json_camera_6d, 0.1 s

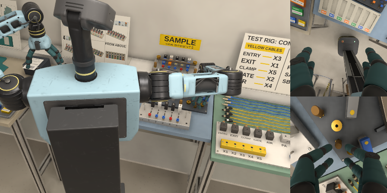R 289 37 1421, -4 75 65, 68 -45 57, 26, tips 18 -21 131, 19 21 131, -19 21 131, -19 -21 131. L -426 -143 1127, -4 75 66, 99 -4 11, 112, tips 19 66 131, 19 -66 131, -19 -66 131, -19 66 131. Base. Camera 992, 4 -75 -66
{"right": {"position": [0.289, 0.037, 1.421], "rotation": [-0.728, -0.474, 0.496, 0.684, -0.454, 0.570], "gripper": 0.026, "thumb": [0.018, -0.021, 0.131], "index": [0.019, 0.021, 0.131], "middle": [-0.019, 0.021, 0.131], "ring": [-0.019, -0.021, 0.131]}, "left": {"position": [-0.426, -0.143, 1.127], "rotation": [-0.112, -0.657, 0.745, 0.993, -0.043, 0.112], "gripper": 0.112, "thumb": [0.019, 0.066, 0.131], "index": [0.019, -0.066, 0.131], "middle": [-0.019, -0.066, 0.131], "ring": [-0.019, 0.066, 0.131]}, "base": [0.000, 0.000, 0.000]}

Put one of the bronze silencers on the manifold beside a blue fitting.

{"right": {"position": [0.289, 0.037, 1.422], "rotation": [-0.727, -0.474, 0.496, 0.685, -0.455, 0.569], "gripper": 0.025, "thumb": [0.018, -0.021, 0.131], "index": [0.019, 0.021, 0.131], "middle": [-0.019, 0.021, 0.131], "ring": [-0.019, -0.021, 0.131]}, "left": {"position": [-0.426, -0.143, 1.127], "rotation": [-0.112, -0.657, 0.746, 0.993, -0.043, 0.111], "gripper": 0.112, "thumb": [0.019, 0.066, 0.131], "index": [0.019, -0.066, 0.131], "middle": [-0.019, -0.066, 0.131], "ring": [-0.019, 0.066, 0.131]}, "base": [0.000, 0.000, 0.000]}
